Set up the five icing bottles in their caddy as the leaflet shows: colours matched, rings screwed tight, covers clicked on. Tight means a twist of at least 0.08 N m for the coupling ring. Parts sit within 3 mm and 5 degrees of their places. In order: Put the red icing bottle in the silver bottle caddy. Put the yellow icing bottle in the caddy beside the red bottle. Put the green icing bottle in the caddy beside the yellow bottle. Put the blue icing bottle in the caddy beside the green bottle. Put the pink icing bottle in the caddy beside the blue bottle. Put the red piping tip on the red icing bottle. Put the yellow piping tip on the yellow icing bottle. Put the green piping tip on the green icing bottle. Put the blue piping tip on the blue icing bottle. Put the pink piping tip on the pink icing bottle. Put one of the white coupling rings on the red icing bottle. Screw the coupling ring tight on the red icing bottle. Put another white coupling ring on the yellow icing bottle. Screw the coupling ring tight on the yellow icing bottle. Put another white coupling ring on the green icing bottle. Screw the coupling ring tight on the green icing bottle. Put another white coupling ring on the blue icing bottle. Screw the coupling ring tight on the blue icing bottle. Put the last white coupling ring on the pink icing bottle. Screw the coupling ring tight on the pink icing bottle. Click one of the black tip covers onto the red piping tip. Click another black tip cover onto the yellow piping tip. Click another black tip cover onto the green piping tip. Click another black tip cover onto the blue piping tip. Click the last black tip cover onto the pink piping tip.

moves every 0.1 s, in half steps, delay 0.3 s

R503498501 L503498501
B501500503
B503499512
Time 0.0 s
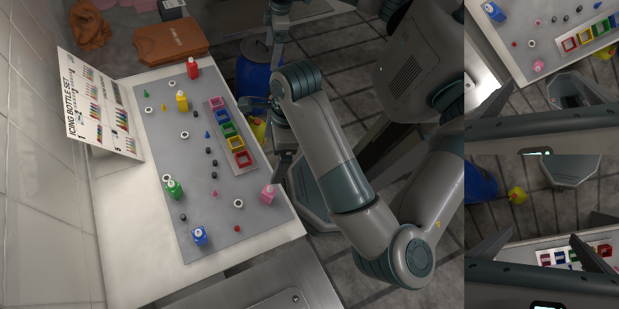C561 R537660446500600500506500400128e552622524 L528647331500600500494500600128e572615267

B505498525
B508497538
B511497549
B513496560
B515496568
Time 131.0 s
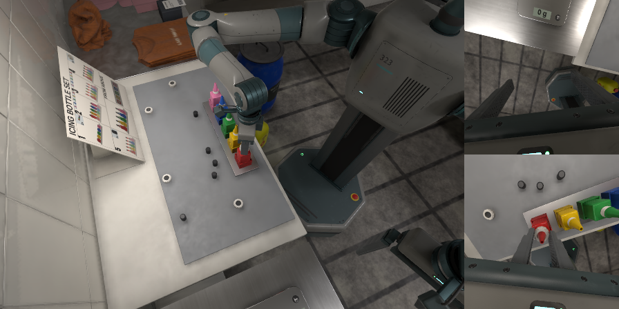C561 R513689363500600500517500599032e478630440 L585647260500600500431500572128e659616241

R502498504
hold
hold
R502498504500504500519
hold
hold
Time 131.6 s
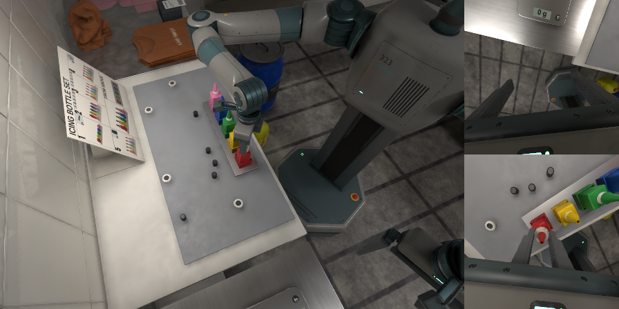C561 R513689363500600500531500595031e478630440 L585647260500600500431500572128e659616241

hold
R502496499e498492496
R503476501500498500500
R503450501500496500500
R503418496500492500500
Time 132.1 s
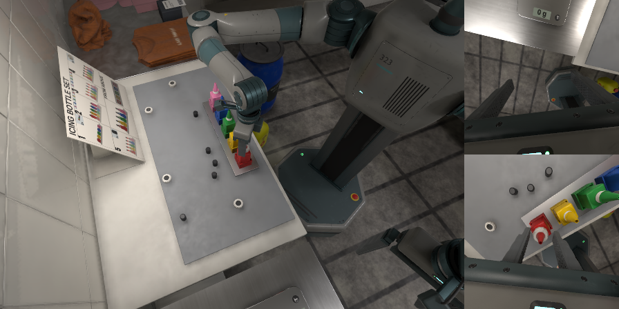C561 R513689363500600500533500595050e478630441 L585647261500600500431500572128e659616241

R501404488500486500500
R498418468500460500500
R497446446501432502500
R495482427501400502500
R493508419501378502500e502508424
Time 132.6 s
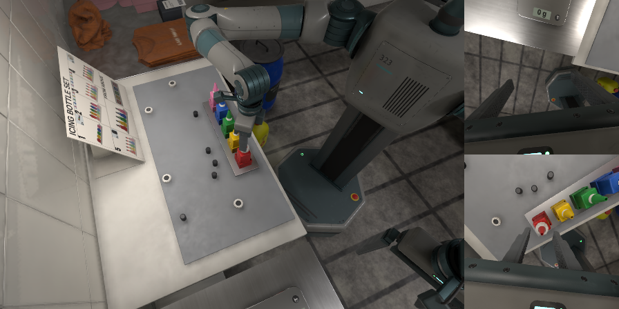C561 R513677362500600500528500596050e478624439 L585647261500600500431500572128e659616241

R493526419500366500500e505518427
R494536421498362501500e508522432
R493544424498362501500e509526434
R493550424498362501500e511528435
R491560420498362501500e513528434
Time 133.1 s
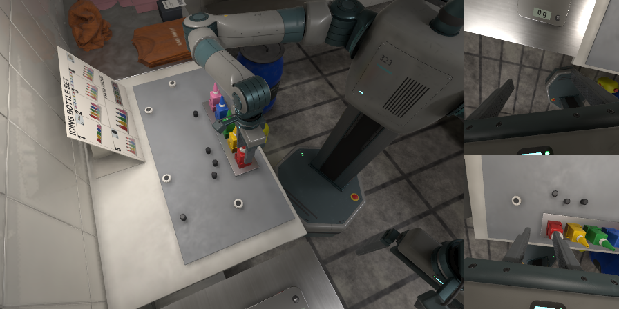C561 R511675347500600501455500589050e478622425 L585647260500600500431500572128e659616241

R492570418498362501500
R492590418498372501500
R494604421498388501500
R494602441498422501500
R497588466498456501500
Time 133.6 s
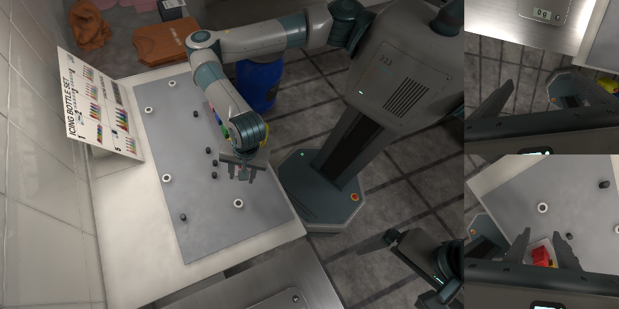C561 R510687331500600501401500513050e480627412 L585647260500600500431500572128e659616241

R499554487
R500528500498494501500
hold
hold
hold
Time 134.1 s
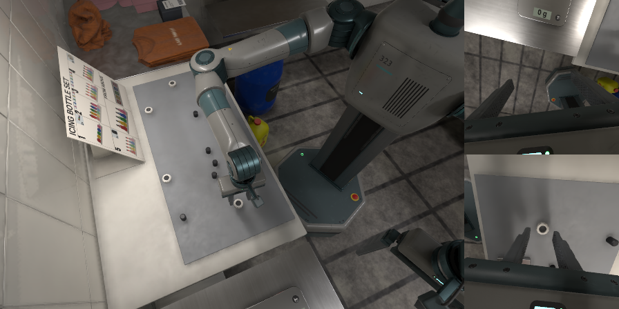C561 R509704321500600501405501469050e484636402 L585647260500600500431500572128e659616241

hold
R500514500498500501500
R498532496
R498546496
R499548498
R500540500
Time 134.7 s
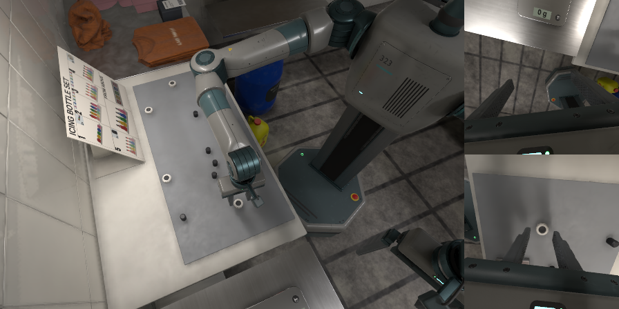C561 R509705321500600500405500469050e484637403 L585647260500600500431500572128e659616241

R502532504
R501520502
hold
hold
hold
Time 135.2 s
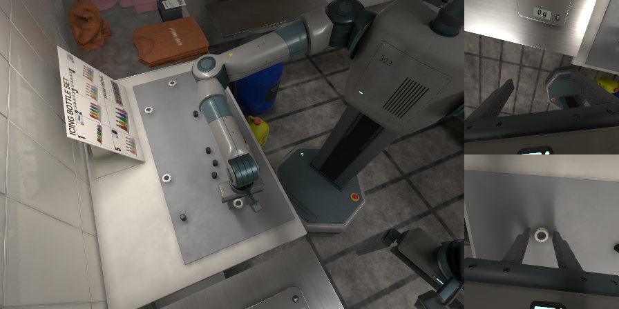C561 R508714321500600500405500469050e485642403 L585647260500600500431500572128e659616241

hold
R501498502500500500476
hold
hold
hold
R502484504
